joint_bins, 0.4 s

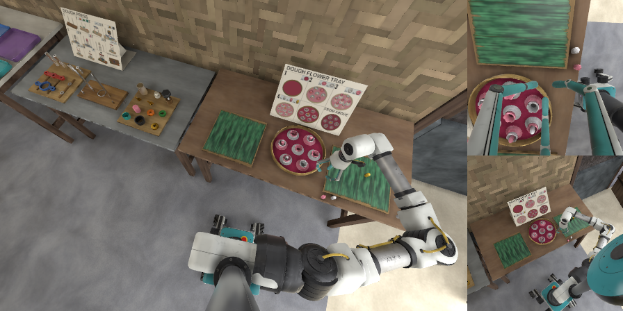R joints 60 72 -61 102 -100 90 64, 466 -372 103, 1 0 -100, -80 60 -1, 36, tips 0 -25 199, 21 12 199, -21 12 200. Torso joints 376. Base. Camera 55 1 1078, 38 8 -92, 20 -98 -1

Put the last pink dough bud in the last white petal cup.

107 171 124 164 136 99 129 53 128 128 128 128 128 128 128 128 128 128 128 128 128
